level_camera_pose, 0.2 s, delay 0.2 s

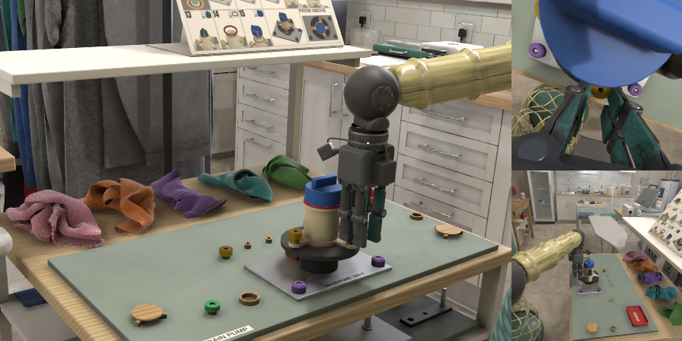R 189 426 1052, 0 100 0, 74 0 67, 24. Camera 533, 1 30 95, 100 -3 0
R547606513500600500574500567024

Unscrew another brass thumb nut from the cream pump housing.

R549606516500600500501500600016
